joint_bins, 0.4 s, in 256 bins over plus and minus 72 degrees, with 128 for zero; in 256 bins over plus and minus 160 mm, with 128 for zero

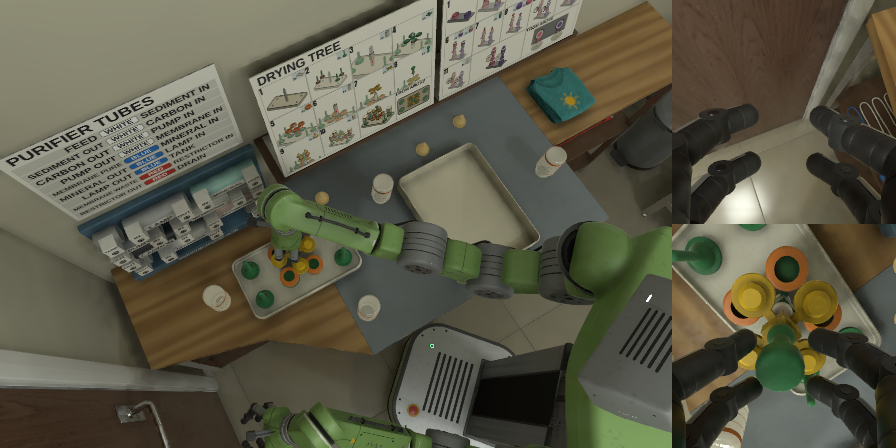R joints -7 46 51 14 56 -143 142, 660 -125 222, 0 0 -100, 20 -98 0, 33, tips 19 -25 147, 18 24 147, -18 23 146, -18 -24 146. L joints 6 -22 74 74 20 -105 139, 587 310 183, 58 29 -76, 44 -90 0, 32, tips 18 24 147, 18 -24 147, -18 -24 146, -18 24 146. Torso joints 736. Base. Camera 430 169 1397, 12 -31 -95, -94 -34 -1

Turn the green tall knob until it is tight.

128 128 122 138 134 120 77 68 128 131 128 128 125 128 128 125 128 128 132 128 128 128 128 128 128 128 128 66 128 128 128 128 128 128 128 128 128 128 128 128 128 128 128 128
